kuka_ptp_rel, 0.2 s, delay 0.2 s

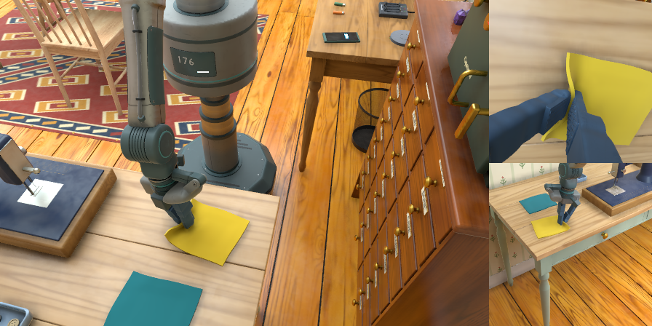R joints -10 65 79 15 34 10, 670 146 775, 3 15 -99, 22 96 16, 3. Torso joints 236. Camera 1057 396 1476, -63 -17 -76, -23 97 -2

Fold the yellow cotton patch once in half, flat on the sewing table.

PTP_REL {A1 -1.64, A2 -1.40, A3 -0.53, A4 -5.38, A5 2.04, A6 6.18}
GRIP(0.5)
